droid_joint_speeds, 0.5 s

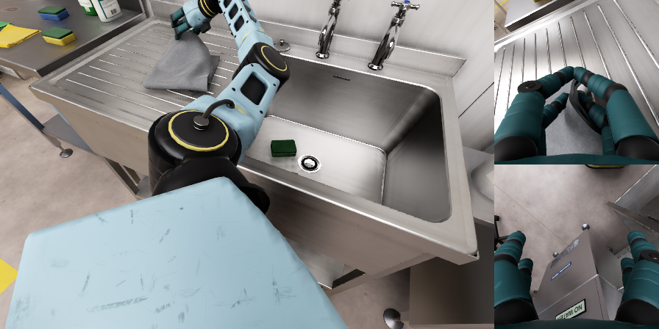R joints 144 54 -126 110 -59 91 136, 418 -242 1033, 0 0 -100, 0 100 0, 112, tips 19 -66 131, 19 66 131, -19 66 131, -19 -66 131. L joints 72 44 72 52 80 67 -63, 136 868 990, -60 56 -57, 79 52 -32, 0, tips 19 2 132, 19 -8 133, -19 -14 132, -19 6 132. Torso joints 611. Camera 78 71 1303, 20 56 -80, 94 -34 0

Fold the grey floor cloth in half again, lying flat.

[0.00, 0.00, 0.00, 0.00, 0.00, 0.00, 0.00, 0.00, 0.000, 0.000, 0.000, 0.000, 0.000, 0.000, 0.000, 0.000, 0.000, 0.000, 0.000, 0.000, 0.19, -0.20, -0.04, 0.44, 0.08, 0.08, -0.21, 1.00, 0.000, 0.000, 0.000, 0.000, 0.000, 0.000, 0.000, 0.000, 0.000, 0.000, 0.000, 0.000, 0.000]
